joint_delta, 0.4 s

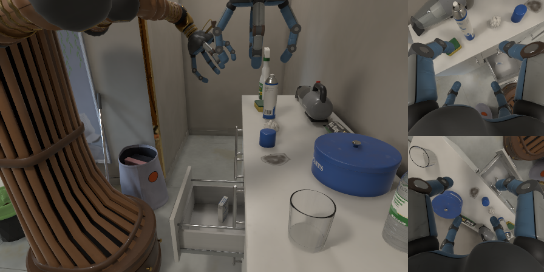R joints 37 92 -68 89 92 -112 -37, 731 -201 787, 0 0 -100, 0 100 0, 130, tips 0 -79 179, 71 0 179, 0 71 179, -71 0 179. L joints -56 95 90 143 -54 -92 21, 609 260 679, 62 -14 -78, 19 -93 32, 136, tips 0 79 179, 76 0 179, 0 -76 179, -76 0 179. Torso joints 252. Camera 693 -839 869, -13 90 -42, 99 13 -4

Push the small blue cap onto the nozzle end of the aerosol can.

R457548364467545633512487t500506499i494500500m500496500r504500500 L482471637517793532523496t500496500i499500500m500501500r501500500
